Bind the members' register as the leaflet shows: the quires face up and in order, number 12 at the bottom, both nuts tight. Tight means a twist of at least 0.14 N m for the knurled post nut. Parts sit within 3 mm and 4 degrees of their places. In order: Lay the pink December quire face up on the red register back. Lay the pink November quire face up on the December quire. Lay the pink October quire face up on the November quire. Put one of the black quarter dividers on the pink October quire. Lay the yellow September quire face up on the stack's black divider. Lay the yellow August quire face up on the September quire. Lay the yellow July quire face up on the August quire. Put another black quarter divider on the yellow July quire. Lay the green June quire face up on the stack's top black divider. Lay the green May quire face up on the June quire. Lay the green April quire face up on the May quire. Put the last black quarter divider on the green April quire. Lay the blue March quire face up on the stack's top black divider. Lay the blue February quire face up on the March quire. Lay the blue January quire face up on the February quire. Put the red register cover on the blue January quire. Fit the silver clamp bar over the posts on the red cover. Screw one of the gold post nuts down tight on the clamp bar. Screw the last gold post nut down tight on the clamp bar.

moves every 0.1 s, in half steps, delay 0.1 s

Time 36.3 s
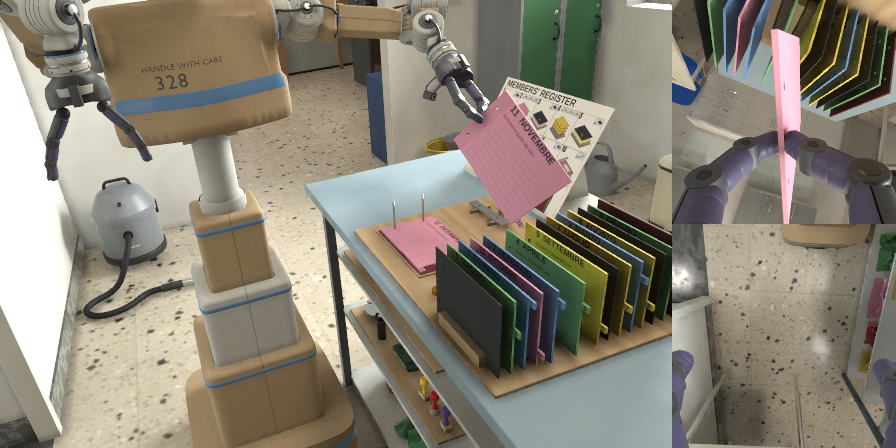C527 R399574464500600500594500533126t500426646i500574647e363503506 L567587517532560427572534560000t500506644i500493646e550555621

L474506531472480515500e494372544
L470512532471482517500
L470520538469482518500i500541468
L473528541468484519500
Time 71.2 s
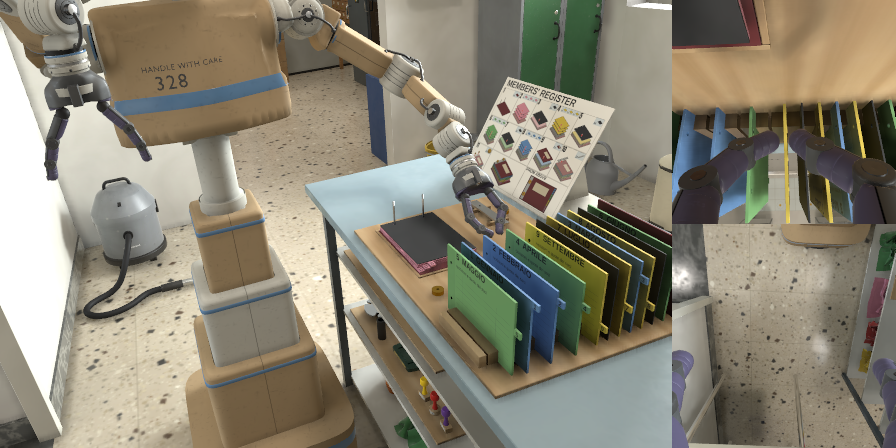C527 R399573464500600500594500533126t500426646i500574647e363503506 L575650515524564427595500532006t500512646i500489647e538585615

B528499500
L498500496 B532499500
B533500500
B529500500
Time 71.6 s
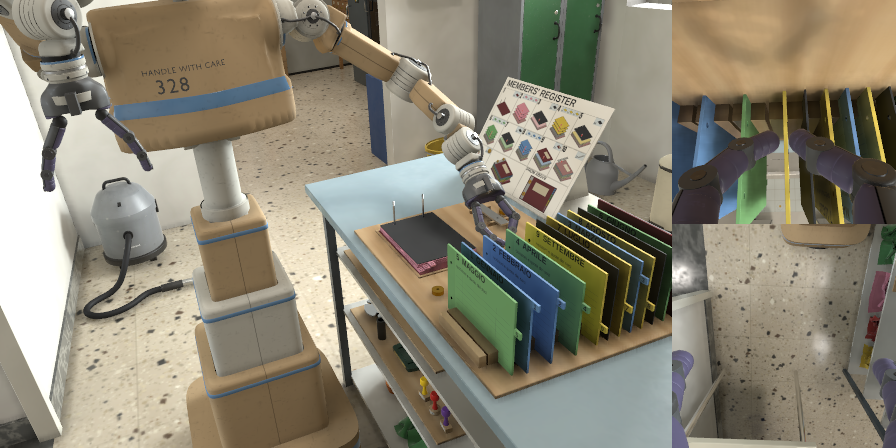C527 R403574450500600500594500533126t500426646i500574647e368503493 L579651501524565428595500532006t500512646i500489647e543585602

B522499500
B512500500
hold
hold
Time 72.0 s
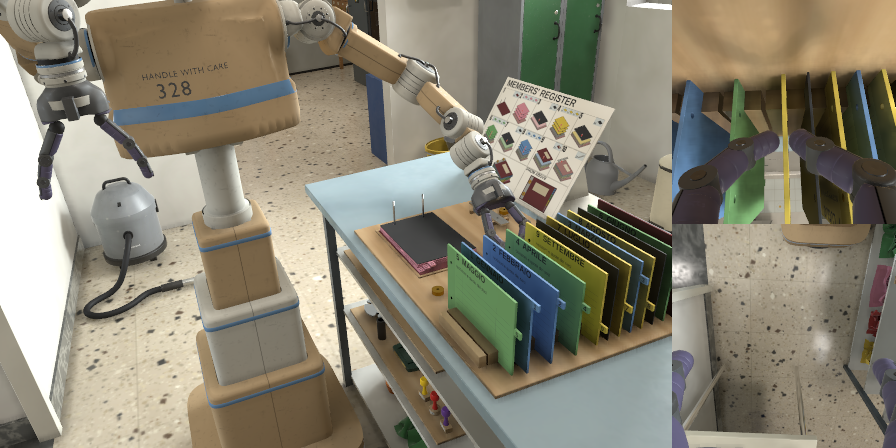C527 R405574445500600500594500533126t500426646i500574647e369503487 L581651496524564427595500532006t500512646i500489647e545585597

hold
hold
hold
hold
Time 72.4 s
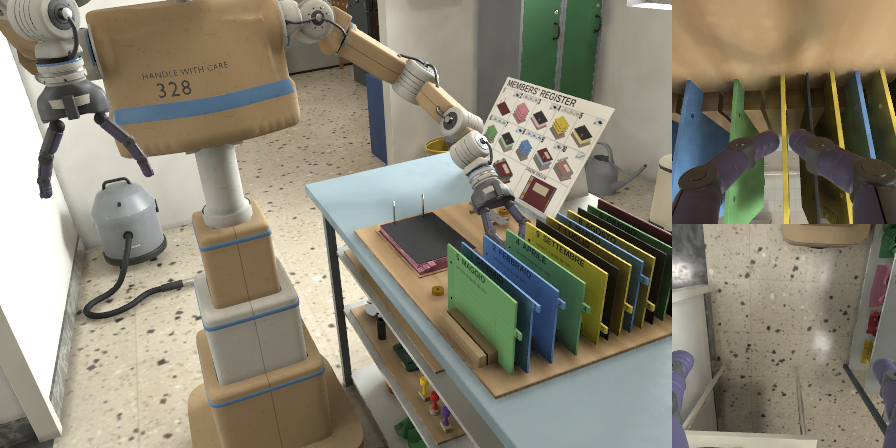C527 R405574445500600500594500533126t500426646i500574647e369503487 L581651496524564427595500532006t500512646i500489647e545585597

hold
hold
L501494487
L506494473
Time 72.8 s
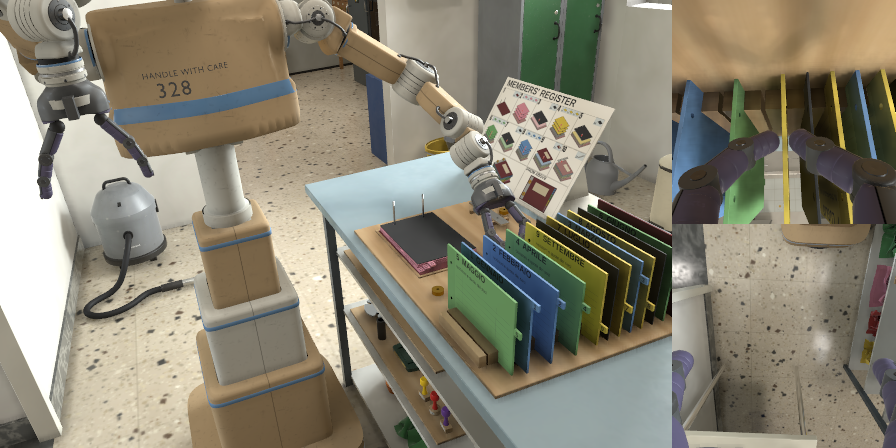C527 R405574445500600500594500533126t500426646i500574647e369503487 L581651496524564427595500532006t500512646i500489647e545585597

L507496469
L508496471
L505496480
L502494486
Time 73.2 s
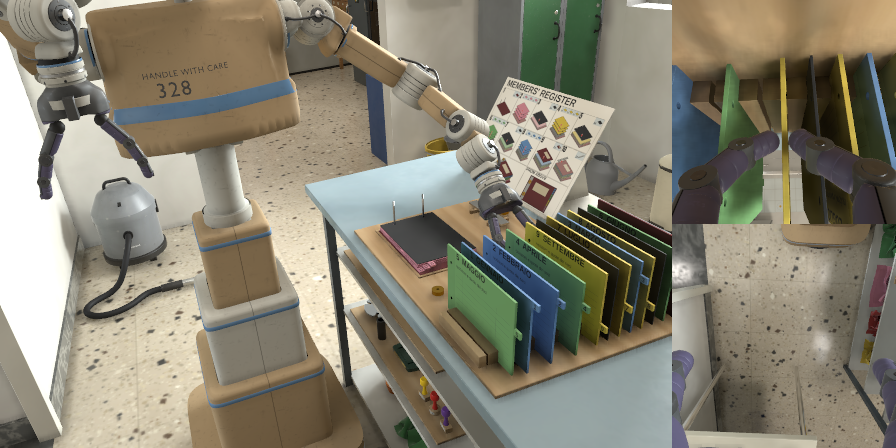C527 R405574445500600500594500533126t500426646i500574647e369503487 L584651489524564427595501532006t500511646i500489647e544586588

L500494494t500501500
L499494501
hold
Lt500501500
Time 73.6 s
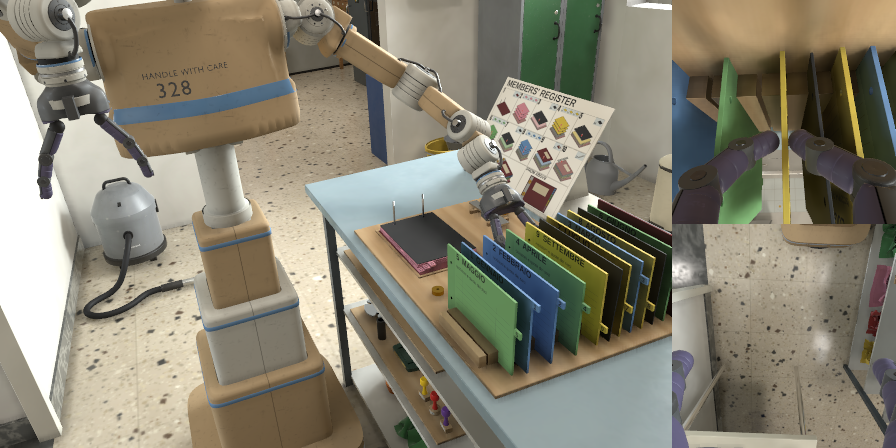C527 R405574445500600500594500533126t500426646i500574647e369503487 L584650488524564427595500532006t500511646i500489647e544586587

L497496503
hold
Lt500496501i500506500
hold
Lt500495500i500506500
Lt500494497i500509496
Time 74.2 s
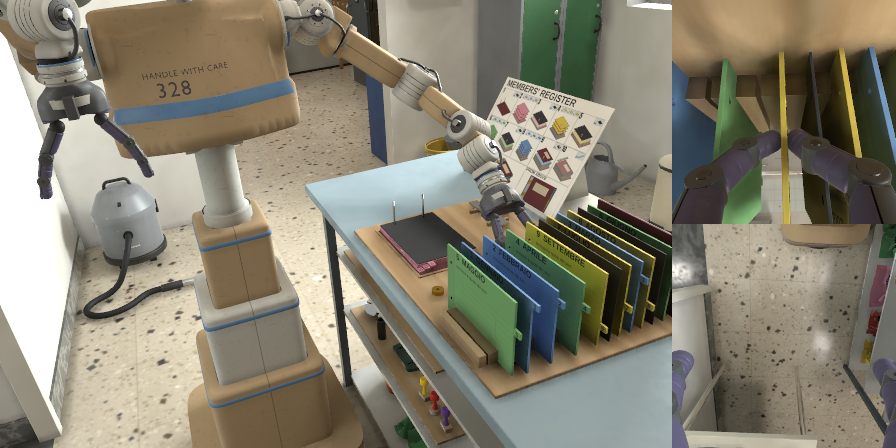C527 R405574445500600500594500533126t500426646i500574647e369503487 L584650488524564427595500532001t500509647i500492648e544586588

Lt500482490i500526484
Lt500473482i500539470
L496492502t500471480i500541467
L496474504503500500500t500471481i500541468
L496454507506500500500
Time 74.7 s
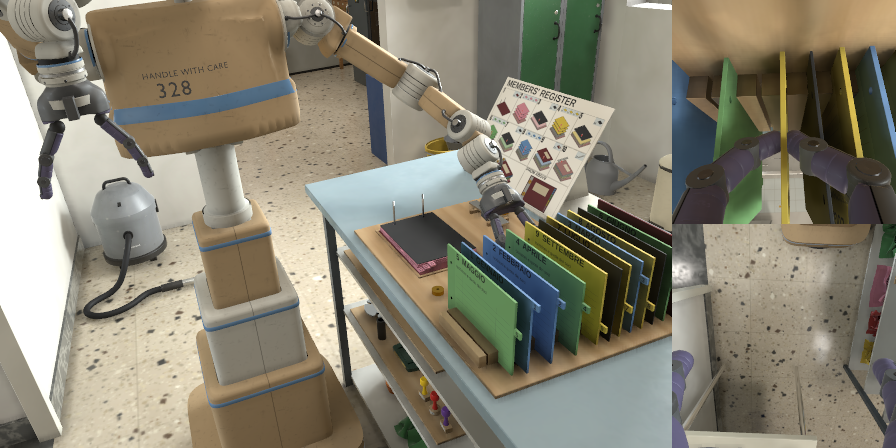C527 R405574445500600500594500533126t500426646i500574647e369503487 L584650488524565428595500532000t500507645i500493646e544586588

L496432507509500503500
L496420507510500504500
L496416507513502504500
L496416507513502504500
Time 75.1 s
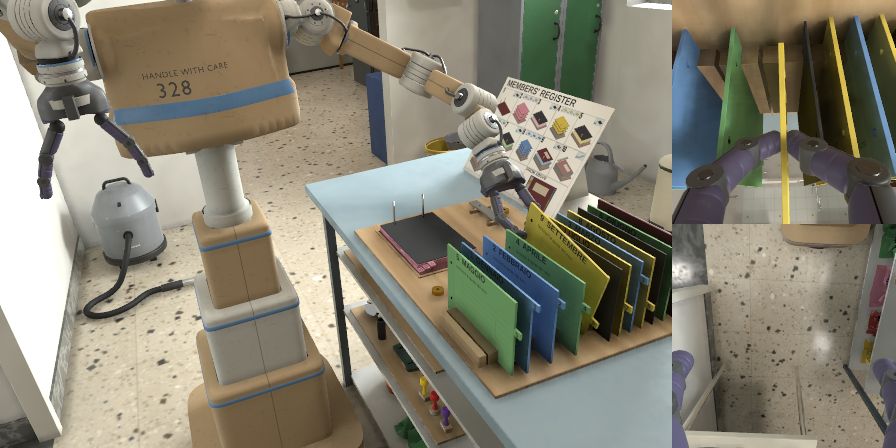C527 R405574445500600500594500533126t500426646i500574647e369503487 L584636490523570432595500532000t500507645i500493646e548580590

L496426507510500504500
L496438507509500503500
L495444506
L495448506501500501500
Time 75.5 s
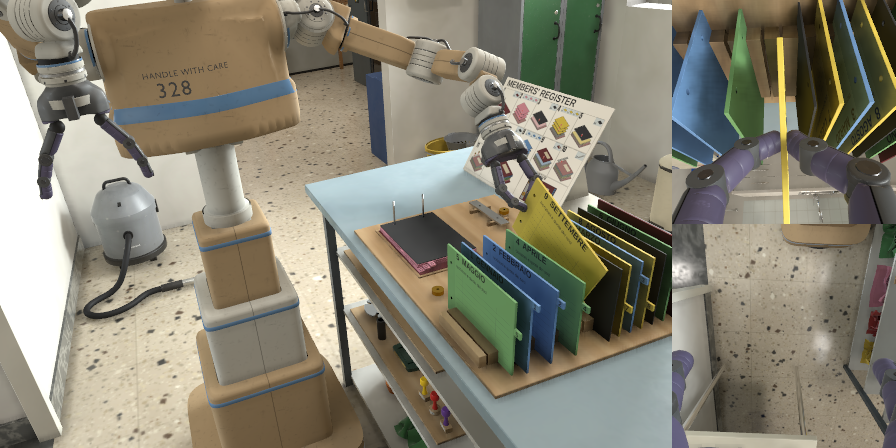C527 R405574445500600500594500533126t500426646i500574647e369503487 L583623491521575437595499532000t500507645i500493646e552572588

L495446506501500501500
L496444507
L495446506
L495454506
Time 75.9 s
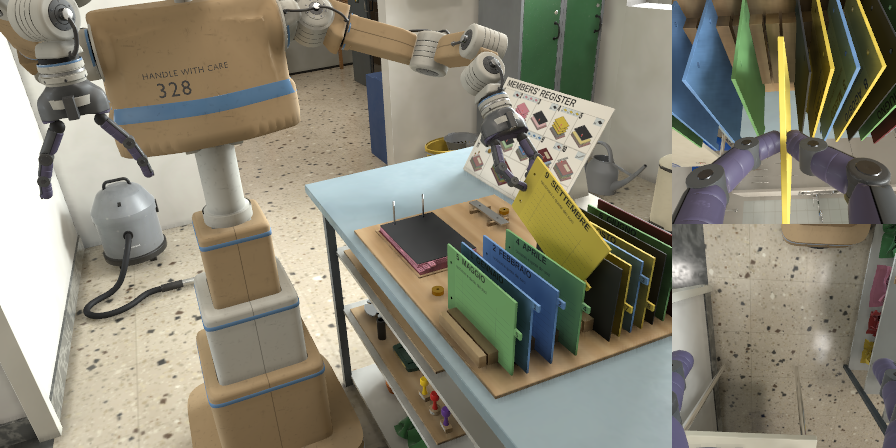C527 R405574445500600500594500533126t500426646i500574647e369503487 L583612492521576438595500532000t500507645i500493646e554568587

L496470504
hold
hold
hold
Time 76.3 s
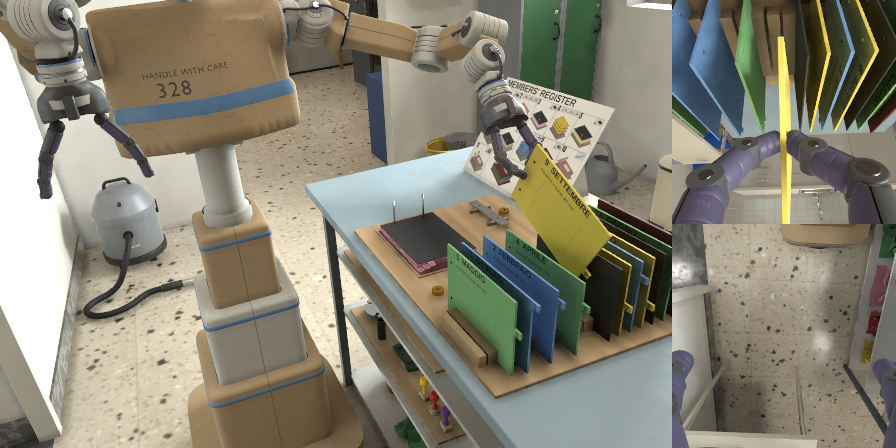C527 R405574445500600500594500533126t500426646i500574647e369503487 L583608492521576438595500532000t500507645i500493646e555565587

B499500500
B491499500
B476498500
B462497500
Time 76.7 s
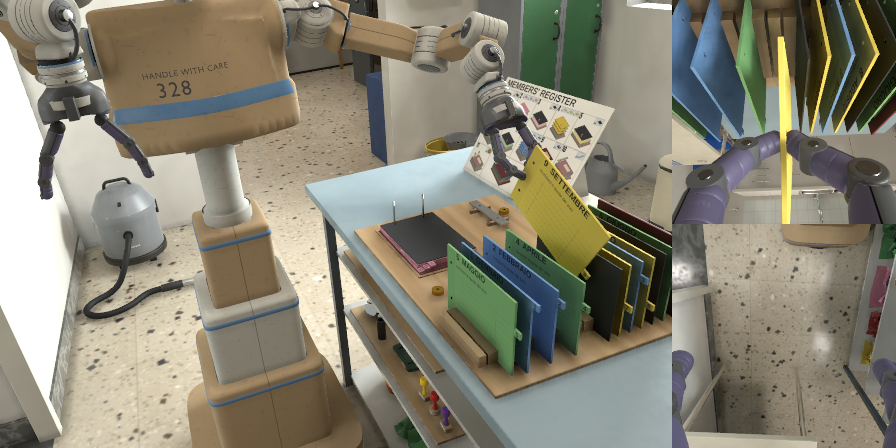C527 R405574446499600500594500533126t500426646i500574647e369503488 L582608494521576438595500532000t500507645i500493646e554565588

B457497500
B462497500
B476498500
L502506486500500500500
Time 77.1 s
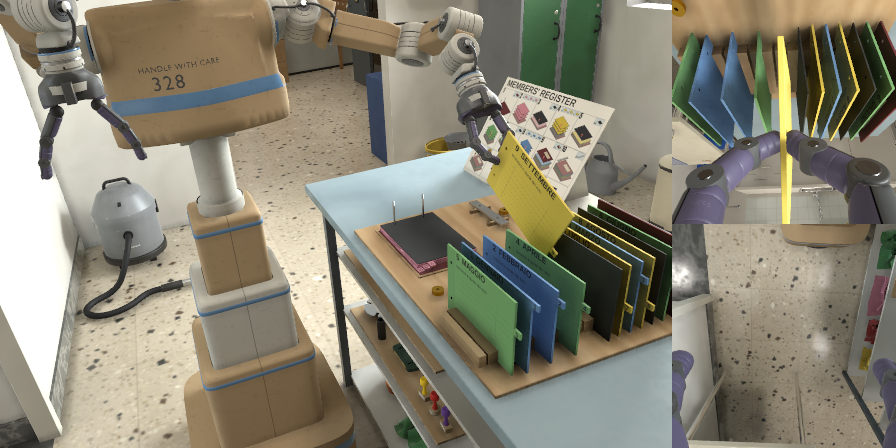C527 R397573464500600499594500533126t500426646i500574647e361502503 L574607512521575438595500532000t500507645i500493646e548565603

hold
hold
hold
hold
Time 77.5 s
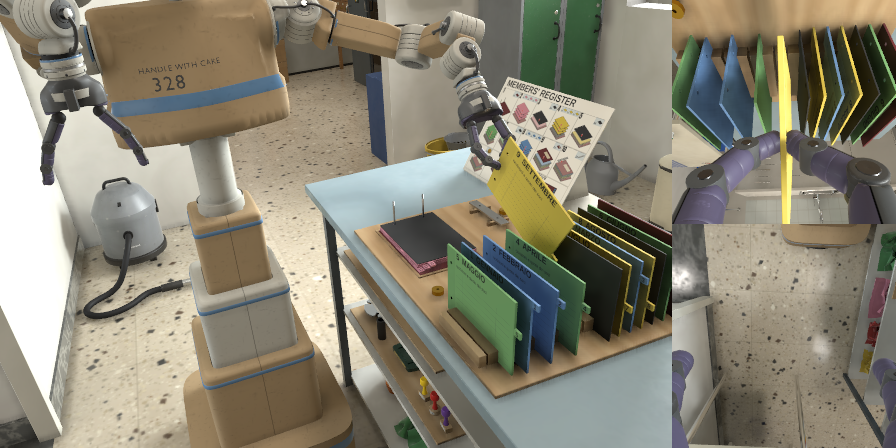C527 R398574462499600501594500533126t500426646i500574647e362504505 L575609509521576438595500532000t500507645i500493646e546566604

hold
hold
hold
hold
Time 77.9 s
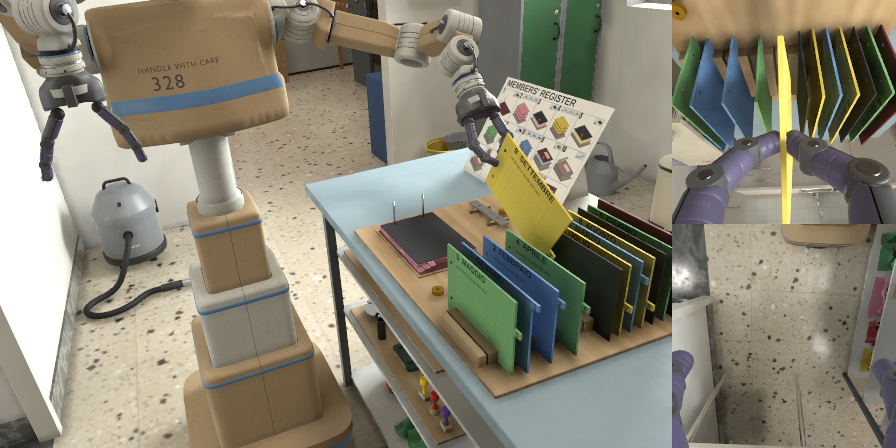C527 R397574463500600500594500533126t500426646i500574647e361503505 L575608511521575438595500532000t500507645i500493646e547565605

hold
L486484517497496503500
L474476531495490509500
L467480535492484514500i500542467
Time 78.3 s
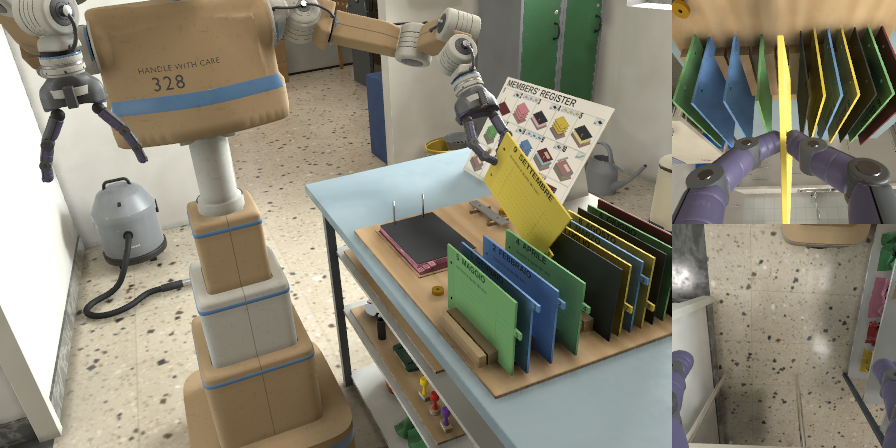C527 R397574463500600500594500533126t500426646i500574647e361503505 L573606512521575437594502534000t500507645i500493646e547565606

L464486532489478520500
L461492530487476523500
L457496531484476523500
L453502533482478522500
